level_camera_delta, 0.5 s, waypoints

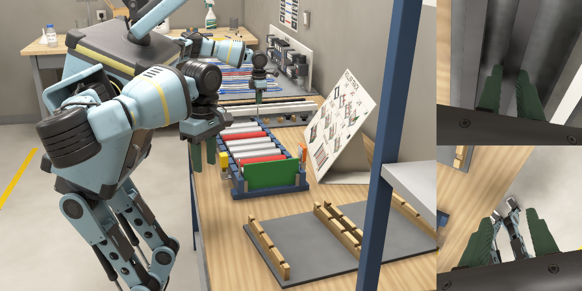R -44 461 938, 0 100 0, -61 0 -79, 41. L 170 648 1919, 0 100 0, 15 0 -99, 18. Base. Camera 682, -1 41 91, 100 2 0

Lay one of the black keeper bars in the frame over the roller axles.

L500465500500500500492 B500500500
